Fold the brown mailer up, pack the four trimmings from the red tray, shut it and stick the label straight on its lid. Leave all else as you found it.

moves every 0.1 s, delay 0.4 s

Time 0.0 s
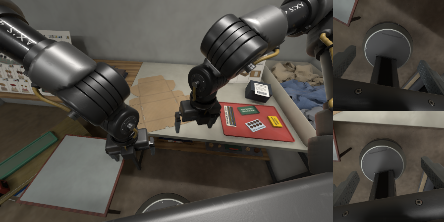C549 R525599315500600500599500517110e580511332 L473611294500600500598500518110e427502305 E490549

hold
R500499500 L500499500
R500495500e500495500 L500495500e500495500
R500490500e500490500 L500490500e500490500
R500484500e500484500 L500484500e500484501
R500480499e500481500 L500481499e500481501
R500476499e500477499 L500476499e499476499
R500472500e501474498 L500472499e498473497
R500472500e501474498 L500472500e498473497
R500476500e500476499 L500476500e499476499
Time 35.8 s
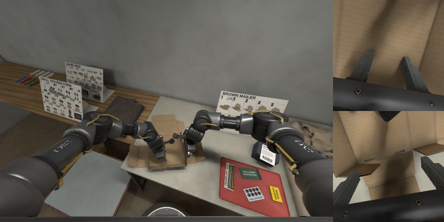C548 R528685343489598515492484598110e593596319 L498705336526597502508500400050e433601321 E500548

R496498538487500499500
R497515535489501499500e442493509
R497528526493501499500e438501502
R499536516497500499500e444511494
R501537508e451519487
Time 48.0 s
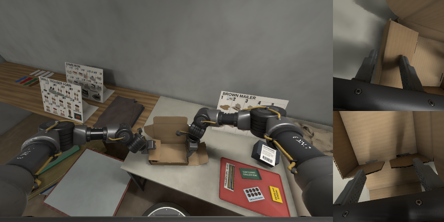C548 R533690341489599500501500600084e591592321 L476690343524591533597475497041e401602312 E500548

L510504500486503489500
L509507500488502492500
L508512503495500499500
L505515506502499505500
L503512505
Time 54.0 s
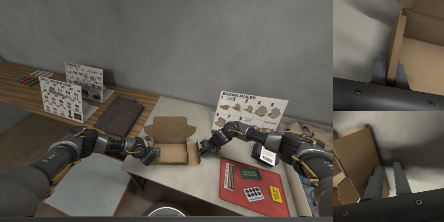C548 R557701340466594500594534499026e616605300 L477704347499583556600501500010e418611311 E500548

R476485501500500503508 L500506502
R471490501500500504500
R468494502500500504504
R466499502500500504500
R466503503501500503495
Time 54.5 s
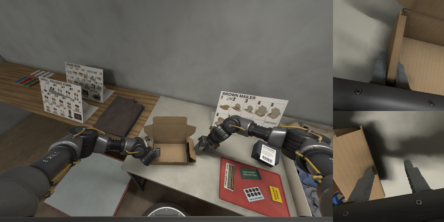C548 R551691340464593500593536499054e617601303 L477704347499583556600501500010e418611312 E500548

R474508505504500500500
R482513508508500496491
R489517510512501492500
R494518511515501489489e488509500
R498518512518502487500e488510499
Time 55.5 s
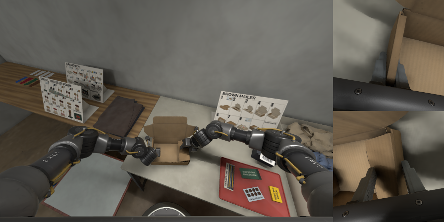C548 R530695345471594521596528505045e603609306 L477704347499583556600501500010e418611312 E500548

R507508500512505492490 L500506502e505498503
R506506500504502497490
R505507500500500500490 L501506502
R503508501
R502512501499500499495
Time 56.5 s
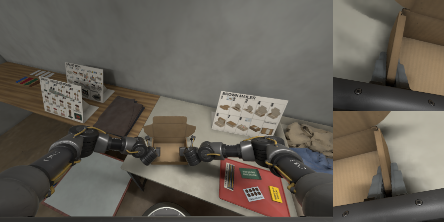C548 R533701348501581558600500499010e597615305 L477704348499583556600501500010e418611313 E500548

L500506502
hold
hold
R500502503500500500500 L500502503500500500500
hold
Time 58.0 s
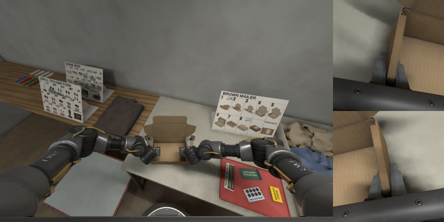C548 R533704346500584554600500500009e596616302 L477704347499584554600501500010e418611311 E500548

hold
hold
hold
hold
R499499501502500500500 L499496498501500500500
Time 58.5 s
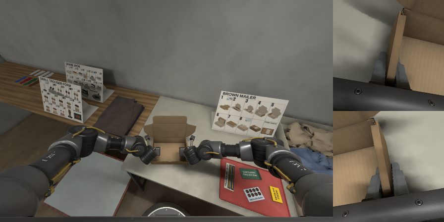C548 R533704347500584554600500500022e596616303 L477703347500584554600500500018e418611311 E500548

R499496501503500500500 L499486495498501498500
R498488498498499502500 L498477491492503496500
R498477491489497504500 L498472489486505495500e478488503
R500468486482496506500e513498496 L498471487483507494500e481483506
R503465485479491507500e514486506 L498468488481511492500
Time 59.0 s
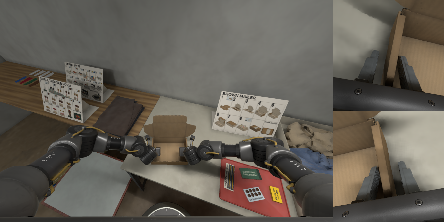C548 R533703347500584555600500500035e596616303 L476702347499584554600501500036e417611311 E500548

R505465488480483510500 L497468490481517490500
R515470490482478508532 L494470494486523490500
R532477490487477501500 L491474497495527491500
R550485489493477492500 L489477499504529492500
R565492487498478484500 L487479500510530493500
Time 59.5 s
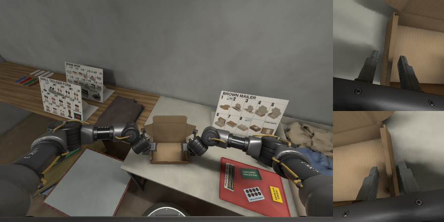C548 R533690342488593534599510508035e601614302 L475688341515594530599488488036e406604313 E500548

R569497484499486483500 L487480500512530493500
R563499479498499487500e529484487 L487481500512530493500
R555501472496514493500e530483484 L486480501512530493500
R547502467495526497500e529484482 L486481500513530494500
R541503464494532500500e528489477 L486481500513530494500
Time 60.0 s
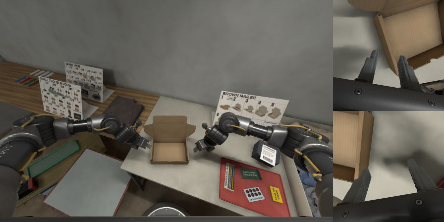C548 R554681336488598514590505543067e616600303 L470676340538591517580477444036e389593311 E500548

R539504462494534501500e528493471 L487483501512530493500
R537505462494534501500e527494469 L488484503512529493500
R535507464494535501500 L489486505512530494500
R530516470495529501500 L491486515510524490500
R523530478497519501500 L492486532503512482500
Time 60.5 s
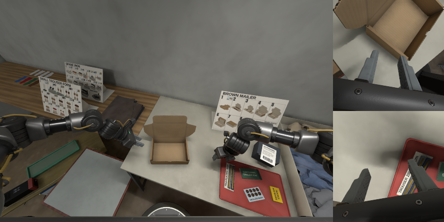C548 R579682321500600508599499510067e631593294 L463666340555583511538487408036e376586304 E500548

R515532485498510500500 L493487547497503476500
R507518493 L496490555495500475500
R501504500 L499494543496500481500
L500497524498499489500
R500500500
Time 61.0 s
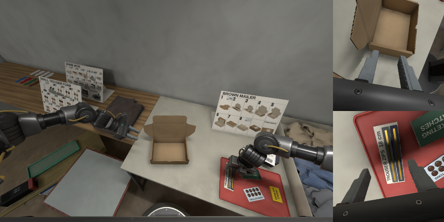C548 R594691306500600500593500463067e641592280 L458659349574568499501498400036e373582304 E500548

hold
hold
hold
hold
R500500500
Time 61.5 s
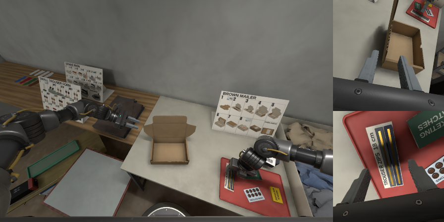C548 R595693305500600500593499462067e641594278 L458656363587549497501493400036e382587309 E500548

R499499499 L500499498
L500499498
hold
hold
hold
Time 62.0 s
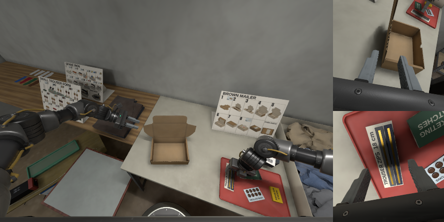C548 R595693305501600500593499462067e641594278 L458657363587550497501493400036e382587308 E500548

R500511499
R500521498500501500500
R499525497
R499522499
R500517500
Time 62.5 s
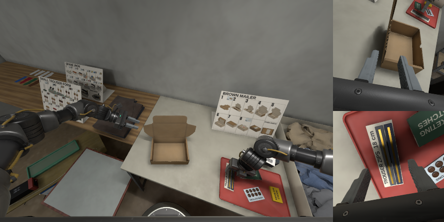C548 R595693305501600500593499462067e641594278 L458656363587550497501493400036e382587308 E500548

R500513500501500500475
R499507501
R498503500
hold
hold
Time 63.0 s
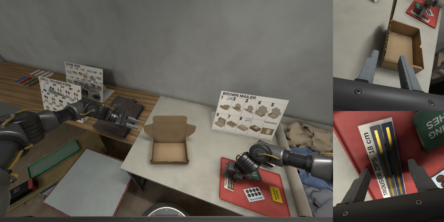C548 R595704304501600500592499461067e638600277 L458656363587550497501493400036e382587308 E500548

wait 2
R500499500500500500490
R500486500
R500464500
R497448504500498500500
R491447509499495500500
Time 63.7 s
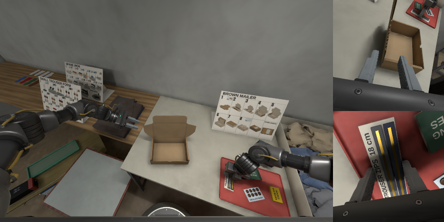C548 R594705305501600500592500461049e638601277 L458656363587550497501493400036e382587308 E500548

R488459513499488500500
R487475514499477500500
R487487514499468500500
R486493515500465500500e488492524
R486495516500466500500e487491525
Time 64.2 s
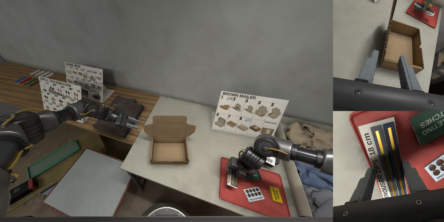C548 R593688306500600501593500464049e641593279 L458656363587550497501493400036e382587309 E500548

R484496518500466500500e485493525
R482498518500465500500e483494525
R482499519500465500500e482493526
R482500520500465500500
R482500520500466500500
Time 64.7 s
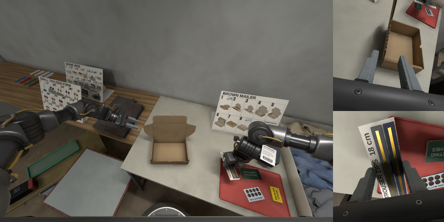C548 R586680314500600500599500513049e637589289 L458656363587550497501493400036e382587309 E500548

R482499519501466500500
R482499519501466500500
R481500518501465500500
R480500517500465500500
R479499515500466499500e478495519
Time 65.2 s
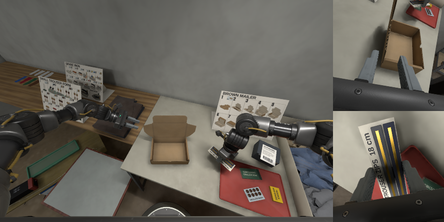C548 R577680323500600500574500568049e628587301 L458656363587550497501493400036e382587308 E500548

R477499514500467499500
R467499514501476500500
R451500513500488500500
R438500511e445500528
R433500507e439497527
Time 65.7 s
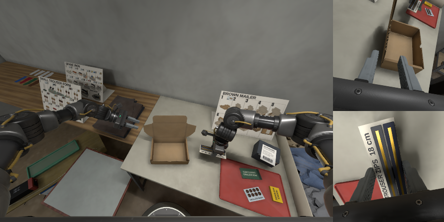C548 R567680332500600500522500598049e618586310 L458656363587550497501493400036e382587308 E500548

R432500505e440499521
R434500504e439503515
R434500503e437501511
R435500503e434494509
R442510503e440500502
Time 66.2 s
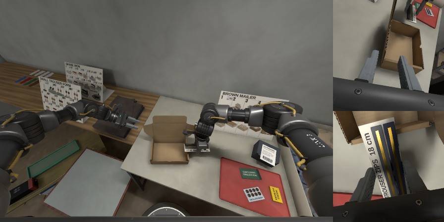C548 R542680338500600500500500600049e595586322 L458656363587550497501493400036e382587308 E500548

R459526503e453513494
R478542501e470528486
R493551501
R501547500501500501500
R503534500
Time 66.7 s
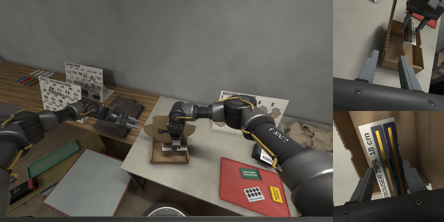C548 R510681340501600500500500600049e563586327 L458656363587550497501493400036e382587309 E500548

R502521500
R500513499
R501507500500499500515
R501503500500500500514
R501501500500500500500
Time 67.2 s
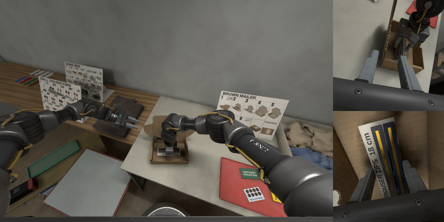C548 R504702340500600500500500600049e551599320 L458656363587550497501493400036e381587308 E500548

hold
hold
hold
R501487500
R502464500
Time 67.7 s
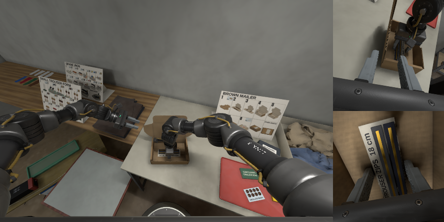C548 R504706340500600500500500600062e550601318 L458656363587550497501493400036e382587308 E500548

R506446500500500500511
R512441499
R528455498e538472514
R549475497
R566493495
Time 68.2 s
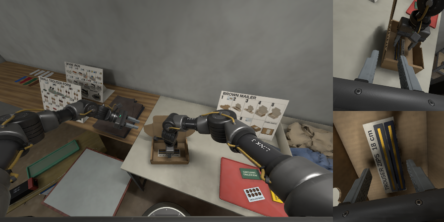C548 R505697340500600501500499600063e553598321 L458656363587550497501493400036e382587308 E500548

R574500494
R573500494
R572500494e564491484
R571500491e562489480
R568500487
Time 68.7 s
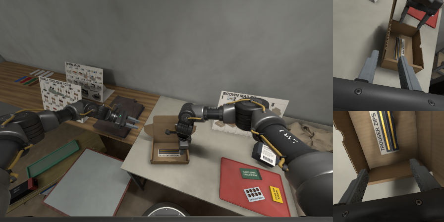C548 R526682339500600501499499600074e576587326 L458656363587550497501493400036e382587308 E500548

R569501482500501500500
R568501477500502500500
R566501472500502500500
R565501470500502500500e550488458
R564501470500502500500
